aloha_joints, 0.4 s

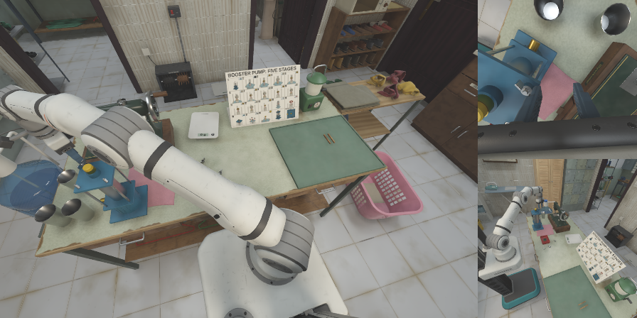R joints -49 58 43 0 79 -75, 534 554 276, 0 0 -100, 83 56 0, 45. Torso joints 580. Base. Camera -7 129 801, 56 -17 -81, -30 -96 0
[-0.862, 1.009, 0.751, 0.003, 1.381, -1.302, 0.41, 0.580, 0.000, 0.000, 0.000]

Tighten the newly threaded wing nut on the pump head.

[-0.852, 0.903, 0.953, 0.005, 1.283, -1.463, 0.41, 0.580, 0.000, 0.000, 0.000]
